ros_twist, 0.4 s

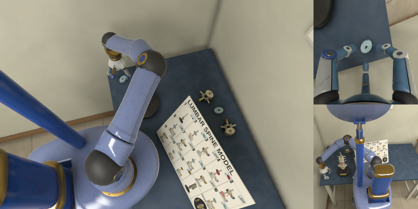R 153 511 53, 0 -1 -100, -60 80 -1, 56, tips 0 -36 147, 31 18 147, -31 18 147. Base. Camera 208 -142 1001, 8 41 -91, 97 -25 -3

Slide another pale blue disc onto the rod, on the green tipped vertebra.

twist: {linear: {x: 0.000, y: 0.000, z: -0.004}, angular: {x: 0.01, y: 0.00, z: 0.01}}
gripper: {position: 0.056}
thumb: {thumb_x: 0.000, thumb_y: 0.000, thumb_z: 0.000}
index: {index_x: 0.000, index_y: 0.000, index_z: 0.000}
middle: {middle_x: 0.000, middle_y: 0.000, middle_z: 0.000}
cmd_vel: {linear: {x: 0.000, y: 0.000}, angular: {z: 0.000}}
